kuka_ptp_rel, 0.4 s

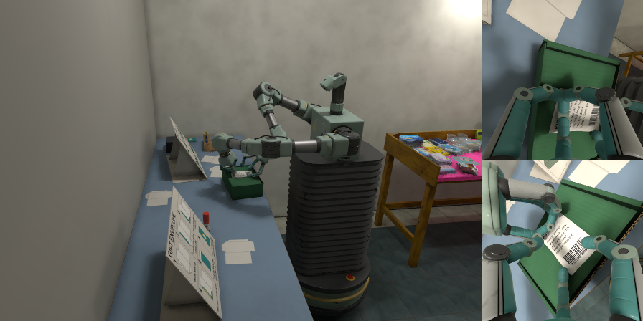R joints 119 -4 -126 123 -142 89 102, 478 -9 108, 66 -14 -74, -75 -12 -65, 65, tips 0 -41 144, 36 21 144, -32 21 143. L joints 91 5 -98 53 -86 95 -117, 558 -50 81, -27 -38 -88, -60 -65 46, 0, tips 0 7 133, 5 -2 133, -5 -1 133. Torso joints 252. Base. Camera 758 1681 896, -13 -91 -40, -99 14 0

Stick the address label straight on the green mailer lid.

R: PTP_REL {A1 0.35, A2 -0.14, A3 0.36, A4 0.17, A5 0.38, A6 0.19, A7 -0.05}
R: GRIP(70.0)
R: SET_thumb({thumb_x 0.0, thumb_y -2.4, thumb_z 1.9})
R: SET_index({index_x 2.4, index_y 1.2, index_z 2.2})
R: SET_middle({middle_x -5.4, middle_y 1.3, middle_z 3.5})
L: PTP_REL {A1 1.51, A2 3.27, A3 0.38, A4 4.15, A5 0.06, A6 0.08, A7 2.33}
L: GRIP(10.4)
